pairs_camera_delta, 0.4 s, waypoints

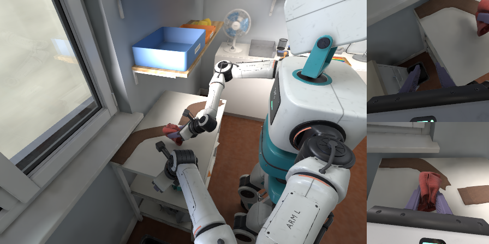R -56 61 959, -62 22 76, 56 -56 61, 37. L -82 237 709, -31 50 81, 63 -53 57, 50. Base. Camera 1545, -2 -75 -66

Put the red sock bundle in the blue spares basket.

R: position x=+0 y=-11 z=-6 rotation rx=+0.4 ry=-0.7 rz=+0.1 grip=-6 | base forward=+0 left=+0 turn_left=+0.0
